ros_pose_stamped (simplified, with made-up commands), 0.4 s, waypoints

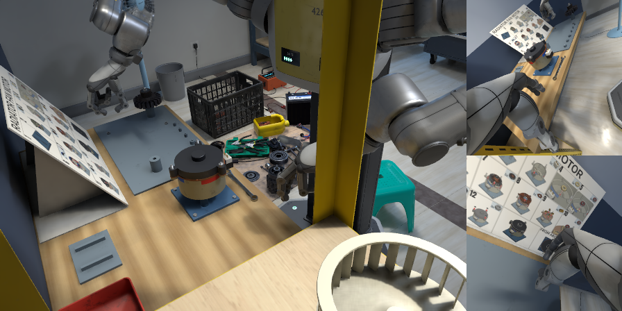R 529 -366 83, 0 0 -100, 90 -43 0, 10, tips 17 32 122, 18 70 123, 7 47 80, -11 43 71. L 428 264 68, 0 0 -100, -56 83 0, 104, tips 9 10 133, 26 -112 134, 7 -112 135, -11 -43 71. Base. Camera 901 583 553, -53 -63 -56, -72 69 -8
right_pose: {position: {x: 0.5290, y: -0.3659, z: 0.0828}, orientation: {x: 0.847, y: 0.532, z: -0.002, w: 0.001}}
right_gripper: {position: 0.0097}
right_thumb: {thumb_x: 0.0166, thumb_y: 0.0323, thumb_z: 0.1225}
right_index: {index_x: 0.0183, index_y: 0.0696, index_z: 0.1233}
right_middle: {middle_x: 0.0072, middle_y: 0.0469, middle_z: 0.0804}
right_ring: {ring_x: -0.0109, ring_y: 0.0433, ring_z: 0.0710}
left_pose: {position: {x: 0.4284, y: 0.2643, z: 0.0676}, orientation: {x: 0.295, y: -0.955, z: 0.000, w: 0.002}}
left_gripper: {position: 0.1037}
left_thumb: {thumb_x: 0.0088, thumb_y: 0.0101, thumb_z: 0.1328}
left_index: {index_x: 0.0261, index_y: -0.1120, index_z: 0.1345}
left_middle: {middle_x: 0.0068, middle_y: -0.1124, middle_z: 0.1351}
left_ring: {ring_x: -0.0106, ring_y: -0.0433, ring_z: 0.0712}
base: {forward: 0.0000, left: 0.0000, turn_left: 0.000}

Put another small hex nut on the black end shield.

right_pose: {position: {x: 0.5373, y: -0.4117, z: 0.0514}, orientation: {x: 0.847, y: 0.532, z: -0.001, w: 0.002}}
right_gripper: {position: 0.0098}
right_thumb: {thumb_x: 0.0165, thumb_y: 0.0322, thumb_z: 0.1225}
right_index: {index_x: 0.0183, index_y: 0.0696, index_z: 0.1232}
right_middle: {middle_x: 0.0072, middle_y: 0.0470, middle_z: 0.0806}
right_ring: {ring_x: -0.0109, ring_y: 0.0433, ring_z: 0.0711}
left_pose: {position: {x: 0.4284, y: 0.2645, z: 0.0675}, orientation: {x: 0.295, y: -0.955, z: 0.000, w: 0.002}}
left_gripper: {position: 0.1031}
left_thumb: {thumb_x: 0.0084, thumb_y: 0.0103, thumb_z: 0.1334}
left_index: {index_x: 0.0261, index_y: -0.1121, index_z: 0.1345}
left_middle: {middle_x: 0.0072, middle_y: -0.1132, middle_z: 0.1355}
left_ring: {ring_x: -0.0106, ring_y: -0.0433, ring_z: 0.0713}
